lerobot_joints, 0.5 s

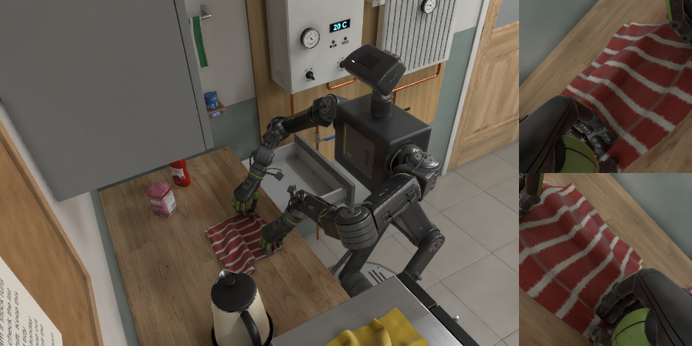R joints 31 51 -43 125 36 -73 39, 443 -185 924, 3 2 -100, 96 28 3, 14, tips 16 35 123, 21 64 125, 4 64 125, -13 65 121, -27 67 109. L joints 95 22 -118 117 40 -65 99, 438 13 924, 2 -1 -100, -97 26 -2, 15, tips 15 -34 123, 21 -64 125, 4 -65 124, -13 -65 122, -27 -67 109. Torso joints 466. Base. Camera 798 879 2002, -28 -73 -62, -90 43 -9
{"right_j1.pos": 31.4, "right_j2.pos": 50.8, "right_j3.pos": -42.8, "right_j4.pos": 124.6, "right_j5.pos": 36.3, "right_j6.pos": -73.5, "right_j7.pos": 39.1, "right_grip.pos": 14, "right_thumb_x.pos": 15.6, "right_thumb_y.pos": 35.1, "right_thumb_z.pos": 122.7, "right_index_x.pos": 21.1, "right_index_y.pos": 63.6, "right_index_z.pos": 125.1, "right_middle_x.pos": 4.0, "right_middle_y.pos": 64.1, "right_middle_z.pos": 124.9, "right_ring_x.pos": -12.9, "right_ring_y.pos": 65.3, "right_ring_z.pos": 121.2, "right_little_x.pos": -27.4, "right_little_y.pos": 67.5, "right_little_z.pos": 109.1, "left_j1.pos": 95.4, "left_j2.pos": 21.9, "left_j3.pos": -117.6, "left_j4.pos": 116.6, "left_j5.pos": 40.2, "left_j6.pos": -64.6, "left_j7.pos": 99.1, "left_grip.pos": 16, "left_thumb_x.pos": 15.2, "left_thumb_y.pos": -34.0, "left_thumb_z.pos": 122.7, "left_index_x.pos": 20.5, "left_index_y.pos": -63.6, "left_index_z.pos": 124.6, "left_middle_x.pos": 3.9, "left_middle_y.pos": -64.6, "left_middle_z.pos": 124.5, "left_ring_x.pos": -12.9, "left_ring_y.pos": -65.2, "left_ring_z.pos": 121.8, "left_little_x.pos": -27.2, "left_little_y.pos": -67.3, "left_little_z.pos": 109.4, "t1.pos": 466.5, "forward.pos": 0.0, "left.pos": 0.0, "turn_left.pos": 0.0}

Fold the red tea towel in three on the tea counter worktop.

{"right_j1.pos": 31.2, "right_j2.pos": 50.7, "right_j3.pos": -43.1, "right_j4.pos": 124.3, "right_j5.pos": 36.1, "right_j6.pos": -73.5, "right_j7.pos": 39.1, "right_grip.pos": 25, "right_thumb_x.pos": 15.2, "right_thumb_y.pos": 31.3, "right_thumb_z.pos": 124.0, "right_index_x.pos": 21.0, "right_index_y.pos": 65.8, "right_index_z.pos": 125.2, "right_middle_x.pos": 4.0, "right_middle_y.pos": 66.4, "right_middle_z.pos": 124.8, "right_ring_x.pos": -12.9, "right_ring_y.pos": 62.1, "right_ring_z.pos": 121.3, "right_little_x.pos": -27.6, "right_little_y.pos": 64.4, "right_little_z.pos": 109.1, "left_j1.pos": 95.1, "left_j2.pos": 21.8, "left_j3.pos": -117.8, "left_j4.pos": 116.4, "left_j5.pos": 40.3, "left_j6.pos": -64.6, "left_j7.pos": 99.0, "left_grip.pos": 24, "left_thumb_x.pos": 15.3, "left_thumb_y.pos": -31.6, "left_thumb_z.pos": 124.2, "left_index_x.pos": 21.3, "left_index_y.pos": -64.6, "left_index_z.pos": 125.2, "left_middle_x.pos": 3.9, "left_middle_y.pos": -65.6, "left_middle_z.pos": 124.9, "left_ring_x.pos": -12.9, "left_ring_y.pos": -61.5, "left_ring_z.pos": 121.8, "left_little_x.pos": -27.2, "left_little_y.pos": -63.5, "left_little_z.pos": 109.4, "t1.pos": 466.1, "forward.pos": 0.0, "left.pos": 0.0, "turn_left.pos": 0.0}
